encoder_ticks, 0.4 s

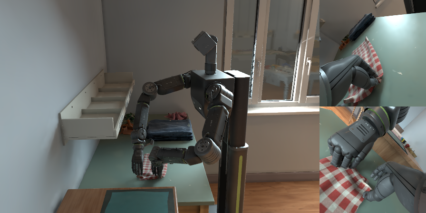R joints 84 -2 -136 71 -43 10 137, 480 108 43, 0 1 -100, 18 98 1, 40, tips 13 12 105, 18 65 105, 3 65 105, -10 65 102, -23 67 91. L joints 35 48 -68 99 87 -55 -67, 377 136 21, 0 0 -100, 18 98 0, 0, tips 11 -30 105, 16 -42 105, 3 -42 105, -11 -39 103, -23 -40 92. Torso joints 771. Base. Camera 601 1492 867, -16 -94 -31, -98 18 -2
3009,2028,505,2851,1560,2165,3608,40,13,12,105,18,65,105,3,65,105,-10,65,102,-23,67,91,2442,2599,1275,3179,3034,1422,1290,0,11,-30,105,16,-42,105,3,-42,105,-11,-39,103,-23,-40,92,771,0,0,2048

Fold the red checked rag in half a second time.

2977,2012,505,2825,1509,2166,3650,34,13,15,105,18,63,105,3,64,105,-10,64,102,-23,66,91,2443,2599,1275,3179,3034,1422,1290,0,14,-44,99,17,-32,102,4,-39,103,-11,-38,102,-23,-40,92,770,0,0,2048
